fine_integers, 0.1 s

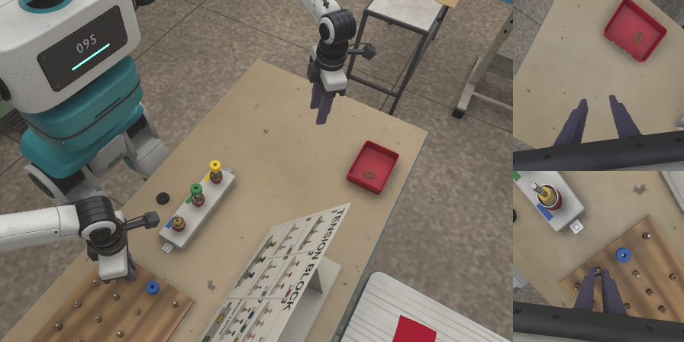R 408 -242 32, 0 0 -100, 75 -66 0, 13. L 534 338 130, 0 0 -100, 73 -68 0, 44. Base. Camera 801 -361 915, -30 48 -83, 82 58 3
40808,-24197,3182,-28644,-12900,-8,1346,53427,33815,12954,-28771,-12593,-10,4389,0,0,0

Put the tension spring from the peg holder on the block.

40808,-24196,4482,-28646,-12898,0,1013,53431,33794,12976,-28772,-12594,-8,4389,3,2,1
